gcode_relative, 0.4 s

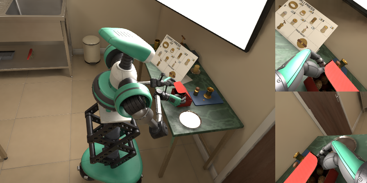R 528 47 861, 88 36 -32, 38 -93 -1, 0, tips 15 39 124, 23 52 126, 5 51 125, -10 43 56, -22 42 51. L 536 193 860, 83 -46 -33, -48 -88 1, 0, tips 16 -38 124, 24 -53 125, 9 -53 126, -10 -43 56, -22 -42 51. Base. Camera -182 -894 1920, 24 69 -68, 96 -25 10

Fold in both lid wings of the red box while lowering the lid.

T1 G91 G1 X-6.7 Y-0.7 Z-0.4
T1 M100 (thumb) -1.9 0.6 0.3
T2 G91 G1 X-6.5 Y1.2 Z-0.5
T2 M100 (index) 1.0 -0.9 0.0
T2 M100 (middle) 0.1 1.7 -1.4
